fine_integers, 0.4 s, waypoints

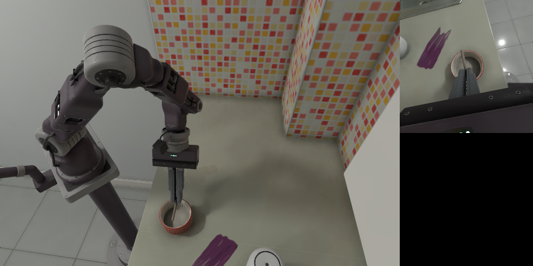R 337 164 86, 36 -34 -87, -70 -72 0, 5. Camera 671 32 721, -56 37 -74, 60 80 -5
33684,16354,8584,26546,-10756,7067,519

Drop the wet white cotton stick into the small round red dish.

33713,15940,7948,26410,-10956,7070,510
